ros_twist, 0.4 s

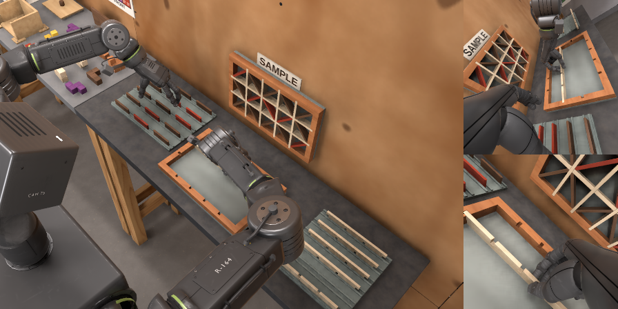R 555 91 27, -15 7 -99, 98 12 -15, 4, tips 14 32 105, 17 50 104, 3 48 102, -9 33 55, -17 33 50. L 528 330 143, 0 0 -100, -50 86 0, 81, tips 13 11 103, 20 -89 104, 6 -90 105, -8 -33 56, -18 -33 50. Base. Camera 41 -435 995, 45 45 -78, 71 -70 0

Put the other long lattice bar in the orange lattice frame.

right_twist: {linear: {x: -0.020, y: -0.073, z: 0.064}, angular: {x: -0.02, y: -0.02, z: -0.02}}
right_gripper: {position: 0.013}
right_thumb: {thumb_x: -0.001, thumb_y: -0.015, thumb_z: -0.001}
right_index: {index_x: 0.000, index_y: 0.010, index_z: 0.000}
right_middle: {middle_x: 0.001, middle_y: 0.011, middle_z: 0.003}
right_ring: {ring_x: 0.000, ring_y: 0.000, ring_z: 0.000}
right_little: {little_x: 0.000, little_y: 0.000, little_z: 0.000}
left_twist: {linear: {x: 0.000, y: 0.001, z: 0.000}, angular: {x: 0.00, y: 0.00, z: 0.00}}
left_gripper: {position: 0.081}
left_thumb: {thumb_x: 0.000, thumb_y: 0.000, thumb_z: 0.000}
left_index: {index_x: 0.000, index_y: 0.000, index_z: 0.000}
left_middle: {middle_x: 0.000, middle_y: 0.000, middle_z: 0.000}
left_ring: {ring_x: 0.000, ring_y: 0.000, ring_z: 0.000}
left_little: {little_x: 0.000, little_y: 0.000, little_z: 0.000}
cmd_vel: {linear: {x: 0.000, y: 0.000}, angular: {z: 0.000}}
